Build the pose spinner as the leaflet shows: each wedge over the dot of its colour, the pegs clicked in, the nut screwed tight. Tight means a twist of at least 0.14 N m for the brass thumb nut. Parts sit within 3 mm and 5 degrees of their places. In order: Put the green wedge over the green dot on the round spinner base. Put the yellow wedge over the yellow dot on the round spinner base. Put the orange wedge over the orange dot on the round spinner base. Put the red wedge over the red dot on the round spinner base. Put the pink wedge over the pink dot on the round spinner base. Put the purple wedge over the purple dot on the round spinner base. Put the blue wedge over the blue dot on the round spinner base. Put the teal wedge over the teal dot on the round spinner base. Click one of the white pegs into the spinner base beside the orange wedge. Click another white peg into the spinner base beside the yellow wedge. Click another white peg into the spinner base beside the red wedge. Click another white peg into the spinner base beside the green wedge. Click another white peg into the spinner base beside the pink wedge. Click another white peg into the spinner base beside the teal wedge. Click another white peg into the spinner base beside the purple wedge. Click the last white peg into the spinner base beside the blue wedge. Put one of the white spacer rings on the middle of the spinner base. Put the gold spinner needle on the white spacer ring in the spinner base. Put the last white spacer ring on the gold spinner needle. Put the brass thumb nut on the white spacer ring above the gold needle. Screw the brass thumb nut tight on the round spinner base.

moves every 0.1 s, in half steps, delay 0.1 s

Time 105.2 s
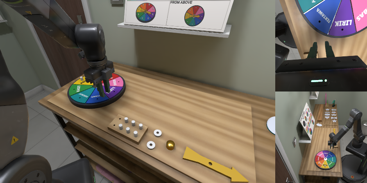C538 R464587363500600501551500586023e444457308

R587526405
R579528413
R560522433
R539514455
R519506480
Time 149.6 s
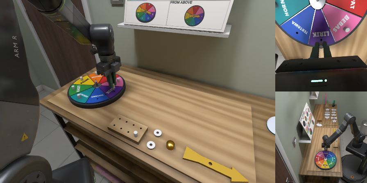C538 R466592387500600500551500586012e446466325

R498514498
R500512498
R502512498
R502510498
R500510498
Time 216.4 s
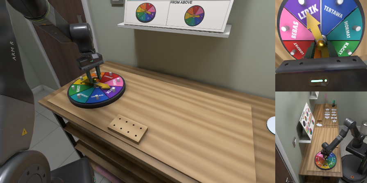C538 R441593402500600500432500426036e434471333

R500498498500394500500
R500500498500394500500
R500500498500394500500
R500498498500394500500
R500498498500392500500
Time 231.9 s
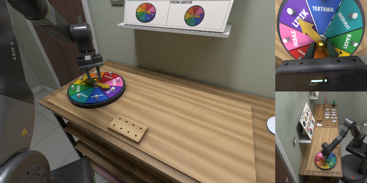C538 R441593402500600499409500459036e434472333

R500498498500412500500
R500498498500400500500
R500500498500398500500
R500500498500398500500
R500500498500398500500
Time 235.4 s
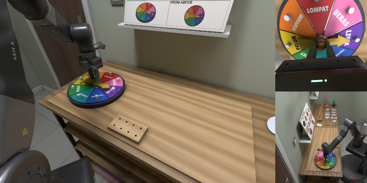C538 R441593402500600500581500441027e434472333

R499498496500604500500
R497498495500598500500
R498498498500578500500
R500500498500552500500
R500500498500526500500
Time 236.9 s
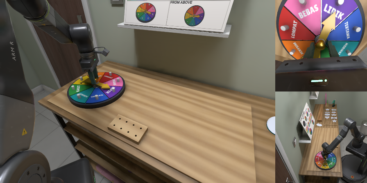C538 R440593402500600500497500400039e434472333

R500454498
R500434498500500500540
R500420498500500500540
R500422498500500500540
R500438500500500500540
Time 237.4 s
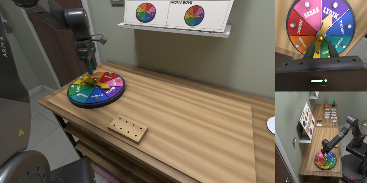C538 R440578401500600500497500400045e435467326

R502460500500500500540
R502480500500500500532
hold
hold
hold
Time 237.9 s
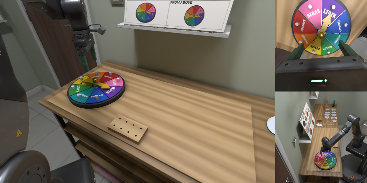C538 R440570402500600500497500400110e435464322

hold
hold
hold
hold
hold
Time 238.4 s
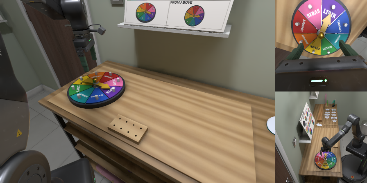C538 R440570402500600500497500400110e435464322

hold
hold
hold
hold
hold
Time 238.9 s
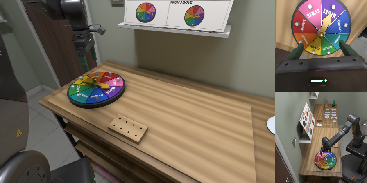C538 R440570402500600500497500400110e435464322

done
